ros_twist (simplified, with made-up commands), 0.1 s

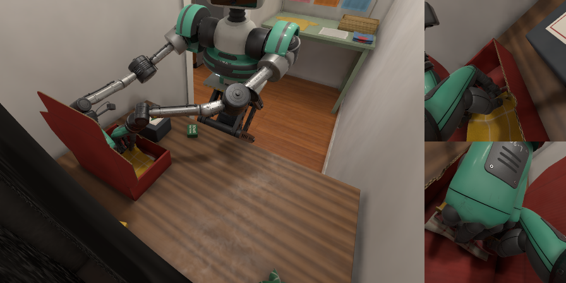R 638 -205 50, 14 -2 -99, 15 99 0, 1, tips 16 36 125, 21 51 126, 4 53 126, -13 50 122, -29 53 110. L 551 -201 50, 14 2 -99, -14 99 0, 2, tips 14 -36 125, 21 -53 126, 4 -54 126, -13 -51 122, -29 -52 110. Base. Camera 911 386 694, -63 -34 -70, -51 86 4

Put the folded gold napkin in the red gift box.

right_twist: {linear: {x: 0.000, y: 0.000, z: 0.000}, angular: {x: 0.00, y: 0.00, z: 0.00}}
right_gripper: {position: 0.046}
right_thumb: {thumb_x: 0.007, thumb_y: -0.059, thumb_z: 0.004}
right_index: {index_x: -0.002, index_y: 0.043, index_z: 0.004}
right_middle: {middle_x: -0.001, middle_y: 0.027, middle_z: -0.002}
right_ring: {ring_x: 0.010, ring_y: 0.095, ring_z: -0.008}
right_little: {little_x: 0.027, little_y: 0.063, little_z: -0.013}
left_twist: {linear: {x: 0.000, y: 0.000, z: 0.000}, angular: {x: 0.00, y: 0.00, z: 0.00}}
left_gripper: {position: 0.047}
left_thumb: {thumb_x: 0.002, thumb_y: 0.065, thumb_z: -0.007}
left_index: {index_x: -0.005, index_y: -0.086, index_z: -0.018}
left_middle: {middle_x: 0.007, middle_y: -0.054, middle_z: -0.013}
left_ring: {ring_x: -0.001, ring_y: -0.032, ring_z: -0.011}
left_little: {little_x: 0.008, little_y: -0.042, little_z: -0.001}
cmd_vel: {linear: {x: 0.000, y: 0.000}, angular: {z: 0.00}}
